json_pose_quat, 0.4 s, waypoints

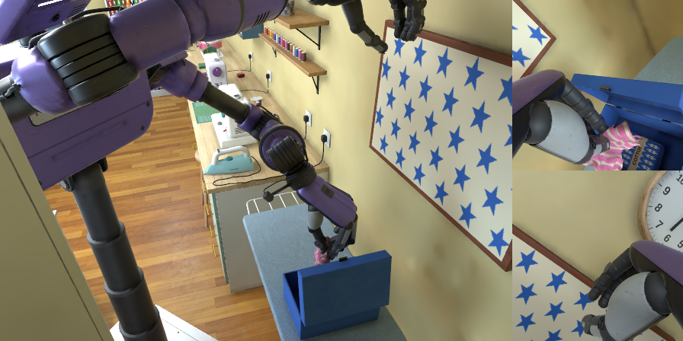R 790 507 1716, 37 37 -85, 60 60 53, 31, tips 26 54 218, 37 110 219, 7 110 219, -22 111 213, -48 114 191. L 742 269 1134, -2 0 -100, -99 -14 2, 0, tips 26 -71 217, 37 -93 221, 6 -89 218, -22 -88 213, -48 -91 191. Camera 1003 -496 1944, -47 70 -54, 85 52 -6
{"right": {"position": [0.790, 0.507, 1.716], "rotation": [0.106, 0.368, 0.888, 0.253], "gripper": 0.031, "thumb": [0.026, 0.054, 0.218], "index": [0.037, 0.110, 0.219], "middle": [0.007, 0.110, 0.219], "ring": [-0.022, 0.111, 0.213], "little": [-0.048, 0.114, 0.191]}, "left": {"position": [0.742, 0.269, 1.134], "rotation": [0.007, 0.756, -0.655, -0.008], "gripper": 0.000, "thumb": [0.026, -0.071, 0.217], "index": [0.037, -0.093, 0.221], "middle": [0.006, -0.089, 0.218], "ring": [-0.022, -0.088, 0.213], "little": [-0.048, -0.091, 0.191]}}

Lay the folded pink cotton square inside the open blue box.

{"right": {"position": [0.790, 0.507, 1.717], "thumb": [0.026, 0.053, 0.218], "middle": [0.007, 0.111, 0.219], "ring": [-0.022, 0.110, 0.213]}, "left": {"position": [0.758, 0.272, 1.015], "rotation": [-0.011, 0.708, -0.706, 0.010], "thumb": [0.030, -0.105, 0.203], "index": [0.035, -0.071, 0.212], "middle": [0.007, -0.082, 0.215]}}
